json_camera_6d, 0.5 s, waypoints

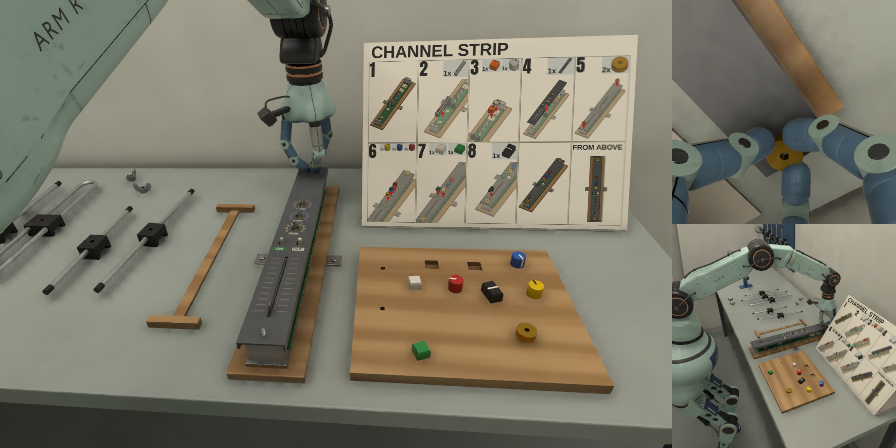R -43 -111 791, 5 83 55, -32 -51 80, 15, tips 0 -15 146, 15 -1 145, -8 14 145. Base. Camera 404, -5 -83 -56
{"arm": {"position": [-0.043, -0.111, 0.791], "rotation": [-0.945, 0.219, -0.242, -0.323, -0.511, 0.797], "gripper": 0.015, "thumb": [0.000, -0.015, 0.146], "index": [0.015, -0.001, 0.145], "middle": [-0.008, 0.014, 0.145]}, "base": [0.000, 0.000, 0.000]}

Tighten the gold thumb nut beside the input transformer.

{"arm": {"position": [-0.044, -0.113, 0.790], "rotation": [-0.968, 0.176, -0.181, -0.248, -0.532, 0.810], "gripper": 0.017, "thumb": [0.001, 0.008, 0.132], "index": [-0.021, 0.003, 0.124], "middle": [0.009, -0.020, 0.123]}, "base": [-0.001, 0.000, 0.000]}
